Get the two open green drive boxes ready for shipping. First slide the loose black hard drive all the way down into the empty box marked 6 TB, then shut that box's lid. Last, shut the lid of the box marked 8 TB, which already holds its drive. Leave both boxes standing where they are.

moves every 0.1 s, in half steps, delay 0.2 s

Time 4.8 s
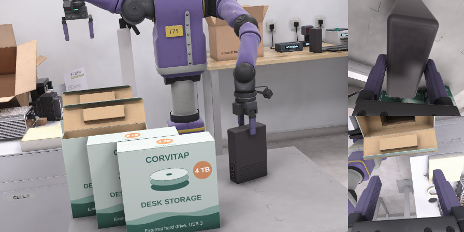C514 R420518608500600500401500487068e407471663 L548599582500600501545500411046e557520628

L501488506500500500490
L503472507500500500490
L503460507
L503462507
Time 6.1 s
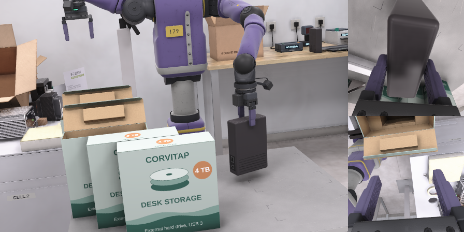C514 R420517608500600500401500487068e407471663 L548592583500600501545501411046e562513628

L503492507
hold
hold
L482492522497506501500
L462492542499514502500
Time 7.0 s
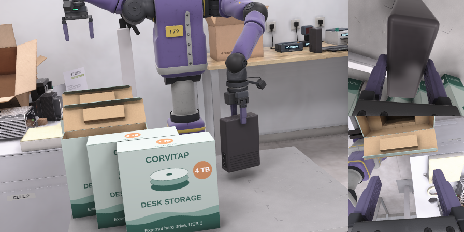C514 R420518608500600500401500487068e407471663 L539592592501600500534499406046e566509629

L445500558501522503500
L457506546501518503500
L475512529502510501500
L488516516502504501500
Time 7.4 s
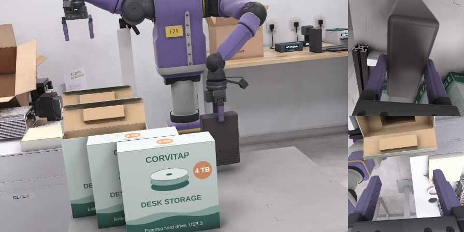C514 R420518608500600500401500487068e407471663 L524593606500600500515500401046e563511628

L497520508500502500500
L501518506
L504508505
L505506503500500500522
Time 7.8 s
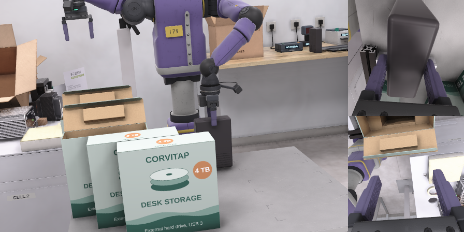C514 R420517608500600500401500487068e407471663 L522599608500600500513500401046e561515628

hold
hold
hold
L501498503
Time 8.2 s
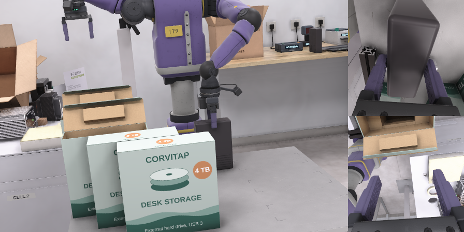C514 R420518608500600500401500487068e408471663 L523599608500600500513500401061e561515628

hold
hold
hold
hold
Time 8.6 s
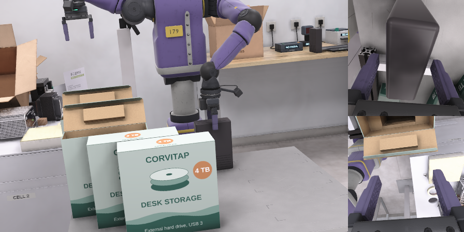C514 R420518608500600500401500487068e407471663 L522600608500600500513500401068e560515628

hold
hold
hold
L502500501
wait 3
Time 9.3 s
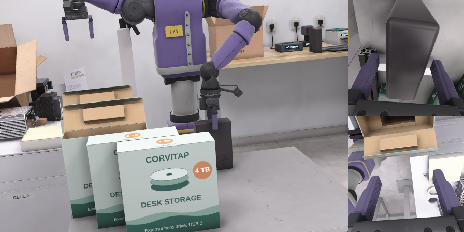C514 R420518608500600500401500487068e407471663 L523600608500600500513500401068e560515628

R501500506
R499506509
R497514512499502497500
R498524515500502493500e485528505
R501534517502502489500e481542505
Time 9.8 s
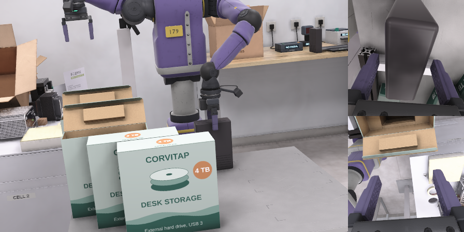C514 R419520609502600500401502487068e407473664 L523600608500600500513500401068e560515628

R510544518501500487500e481550505
R524552515501494487500e481558500
R539556510501488487500e483564489
R554556503500482486500e488572474
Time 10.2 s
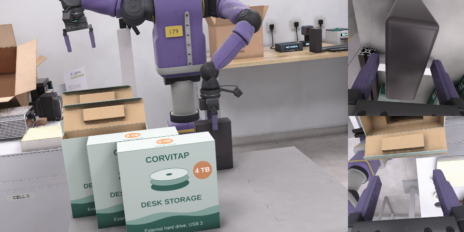C514 R422531611512599501402512485068e402483666 L522600608500600500513500401068e560515628

R569550495497476489500e493572463
R580540493495470492500e503560453
R585530492493466496500e510552445
R583520491493464500500e516538440 Le497500498
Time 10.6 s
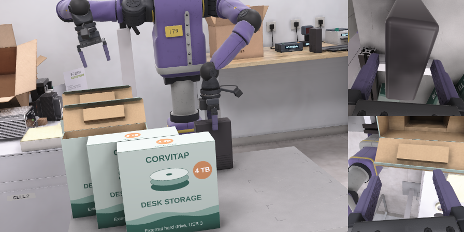C514 R438542610519598503408519465068e401497659 L523600608500600500513500401068e560515628

R578510492491464504500e519520439
R572502493489464507500e525510438
R557498495489468507500e522502450
R540496499489476507500e518496464
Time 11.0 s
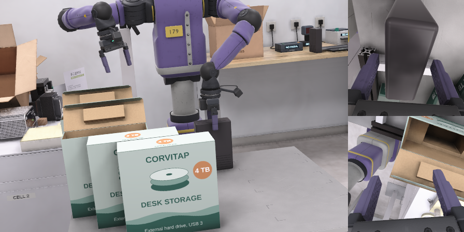C514 R452544608516599501419513443068e405502647 L523600608500600500513500401068e560515628

R528496501491482506500e515494472
R518498502495490504500e509496482
R508498503497496501500
R503498502500498500500
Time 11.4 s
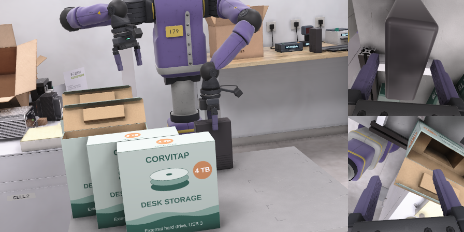C514 R459544607511599496427505431068e408501641 L523600608500600500513500401068e560515628

hold
hold
R502498504
hold
R502498504
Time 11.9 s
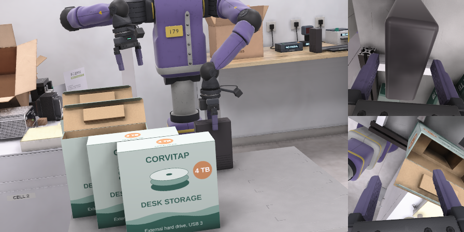C514 R459544607511599497428506431068e408501641 L523600608500600500513500401068e560515628

R503496507
hold
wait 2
R522504506498490499500 L502470504
R541508509497480498500 L507442504
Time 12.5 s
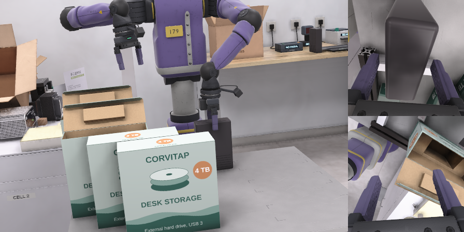C514 R459543607511599497428506431068e408501641 L523600608500600500513500401068e560515628

R557512510498474496500 L534430507
R570516508496468495500 L561430512
R577524508496466495500 L583444514
R577534505496466495500 L598462516e578480553
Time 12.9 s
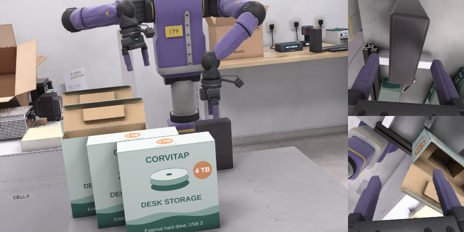C514 R469546608514599497440506420068e414503633 L527587608500600500513500401068e570505630

R575548504494466494500 L603468519e578488565
R575558504495466492500 L605470520e571492572
R578562503495464492500 L603468519e561492576
R579562502494466494500 L603468519e549488573
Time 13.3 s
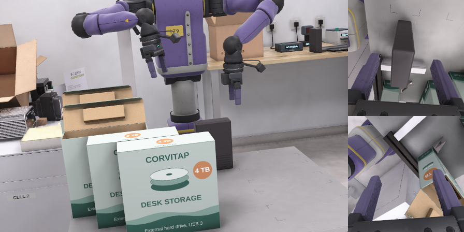C514 R488557609519598499467505406068e425510624 L551578612499600500513500401068e587501645

R578562499494466494500 L602470518
R578562499494466494500 L595472517
R577560498494466494500 L577474512
R569554498496468495500e572526490 L553480509
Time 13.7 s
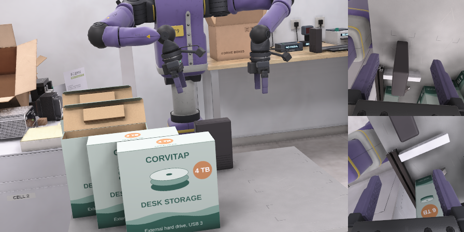C514 R506571609523597501493503400068e440519618 L574571615499600500513500401068e597499661

R552542499496476495500e557518495 L525488506
R533530499496484495500e538514500 L505494503
R514514500498492496500
R502504501
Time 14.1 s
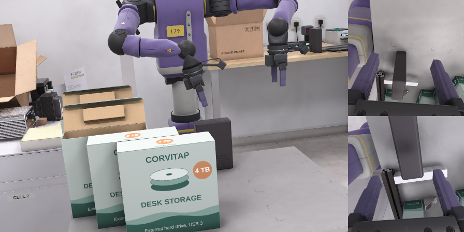C514 R519581608525597504513500401068e453524617 L581569616499600500513500401068e598499665

hold
hold
hold
hold
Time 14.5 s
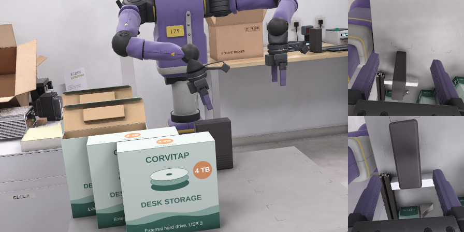C514 R520582608526597503513500401068e453524617 L581569616500600500513500401068e598499665

R494498501 L496498502
R493498500 L494498501
L494498501
hold
hold
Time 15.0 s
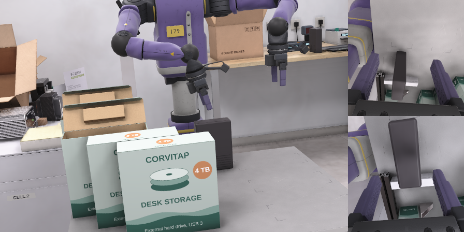C514 R519582608526597503513500401068e453524617 L581569616500600500513500401068e598498665

R503524502
R509550501
R511558502
R511556502
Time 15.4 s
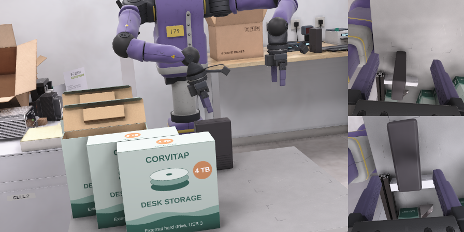C514 R520588608526597504513500401068e455527618 L581569616500600500513500401068e598498665

R508546503
R502534504
R498518503
hold
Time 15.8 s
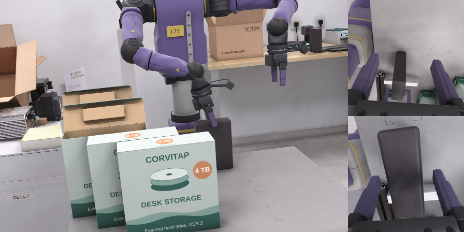C514 R523599608526597504513500401068e460532621 L581569616500600500513500401068e598498665

hold
R499498502500500500460
R499498502500500500460
R498498503500500500460
R496498502500500500460
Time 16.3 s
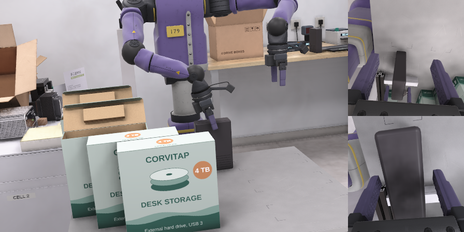C514 R523599608526597504513500401061e460533621 L581569616500600500513500401068e598498665

R496498502500500500460
R496498502500500500490
R496494502500500500490
R496482502500500500490
R496464502
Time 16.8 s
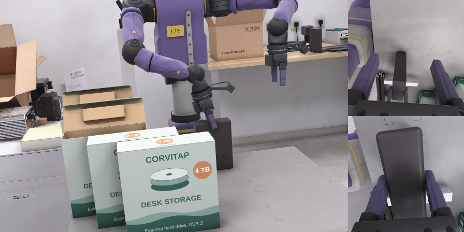C514 R523599608525597504514500401046e460533621 L581569616500600500513500401068e598498665

R499448502
R498438503
R499444502
R500460500
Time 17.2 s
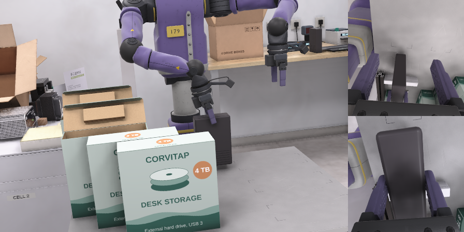C514 R522590608525597504513501401046e458529619 L581569616500600500513500401068e598498665

R499478502
hold
R498492503498500499500
hold
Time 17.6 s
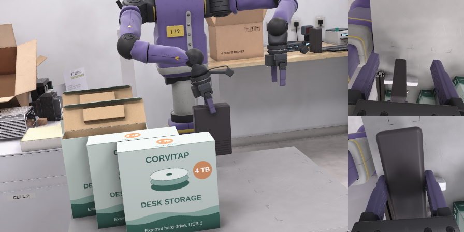C514 R523586608525597504513500401046e457527618 L581569616500600500513500401068e598498665

R496492502
R494490501
R482474503
R464454506e468474492
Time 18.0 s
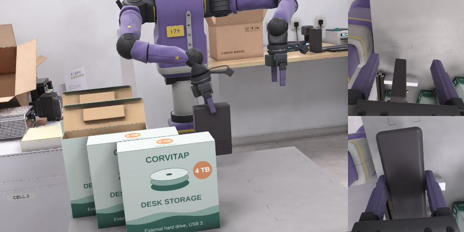C514 R523585608525597503513500401046e456527618 L581569616500600500513500401068e598498665

R447434505e451462491
R440422503e442458495
R437418503e442454499
R436418505
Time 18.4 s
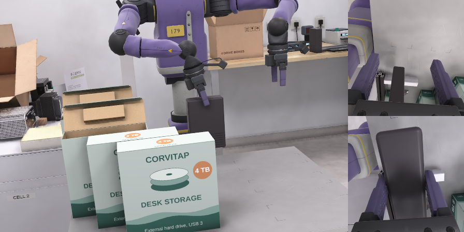C514 R512572608525597504513500401046e445519617 L581569616500600500513500401068e598498665

R436420505
R434420504
R434418504
R432418503
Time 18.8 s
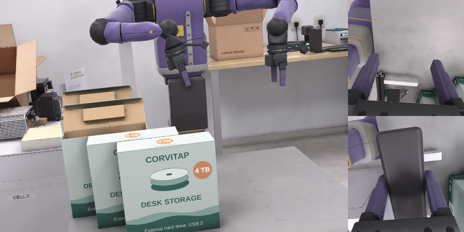C514 R498555609525597504513500401046e431510619 L581569616499600500513500401068e598499665

R428422502
R423428502
R414444498
R405464493
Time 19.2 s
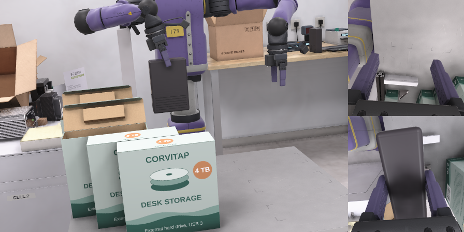C514 R485540609525597504514501401046e419501627 L581569616499600500513500401068e598499665

R398480491
R396490490
R395494491
R393494490
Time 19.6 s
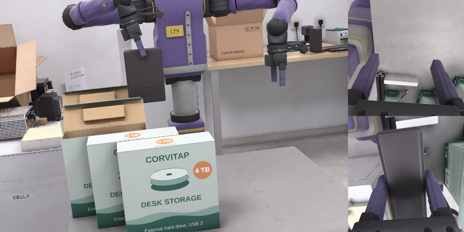C514 R461534607526597503514500401046e408500642 L580569616500600500513500401068e598499665

R394496489
R396504490
R411524492
R430544492
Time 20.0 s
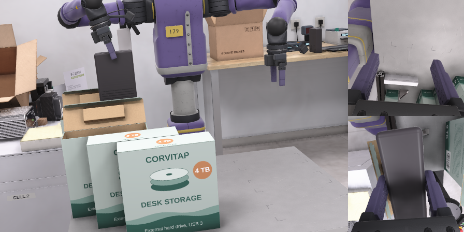C514 R438535604526596503514500401046e403499653 L580569616500600500513500401068e598499665

R457562497
R480568502
R495556504
R500538504
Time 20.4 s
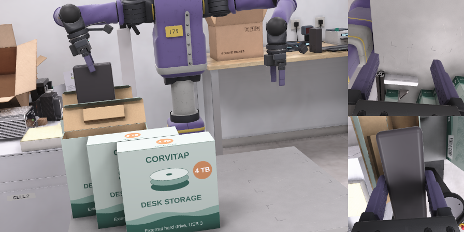C514 R427549602526596503514499401046e402500656 L580569616500600500513500401068e598499665

R500516504
R500500504
hold
hold
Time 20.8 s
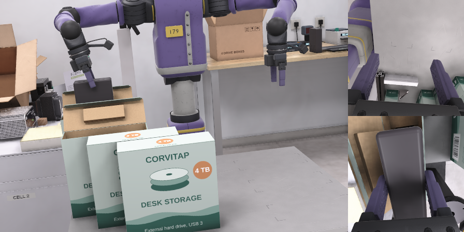C514 R427555602526597503513500401046e402501655 L580569616500600500513500401068e598499665

hold
hold
R504492505
R507492504
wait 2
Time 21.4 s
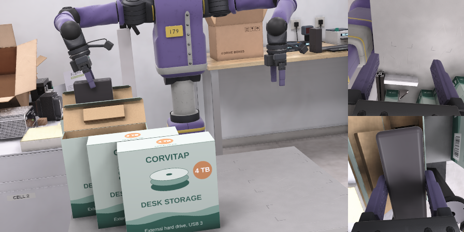C514 R427555602526597503513500401046e402501655 L580569616500600500513500401068e598499665

R502502504
R503510507
R503514507
R502514504
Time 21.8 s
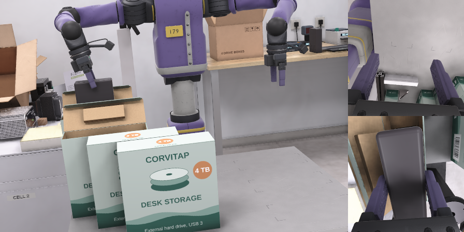C514 R428557602526597503513500401046e402501655 L580569616500600500513500401068e598499665

R501514503
R501512503
R502504504
hold
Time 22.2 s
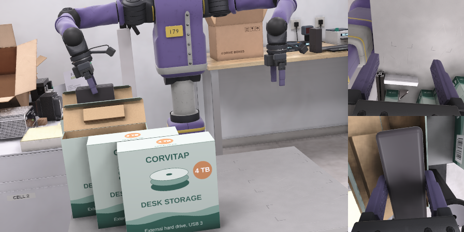C514 R428562602526597503513500401046e402502654 L580569616500600500513500401068e598499665

hold
R501492503
R501496503
R501518503
R501540503
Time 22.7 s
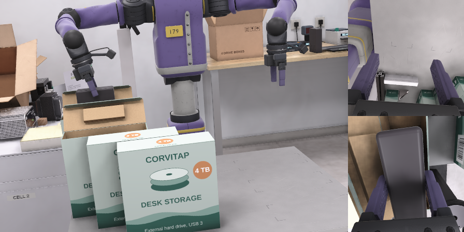C514 R428563603526597503513500401046e402502654 L580569616500600500513500401068e598499665

R502550504
R504552505
R504550505e511516471
R501546506
